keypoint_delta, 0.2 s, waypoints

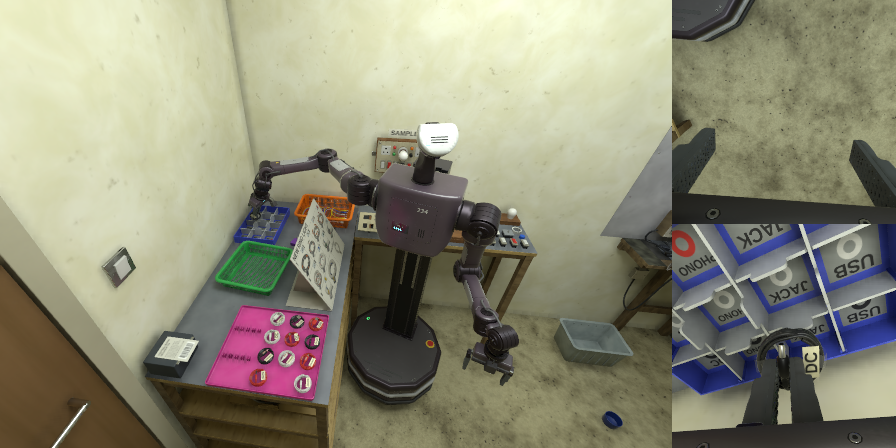R -413 900 1330, -34 92 21, -47 2 -88, 9. L 510 1037 549, 0 100 0, 89 0 -46, 110. Base. Camera 1818, 0 59 81, 100 0 0

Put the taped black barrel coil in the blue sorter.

R493503560494499494500498510 L500500500500501500500501500 B500500500
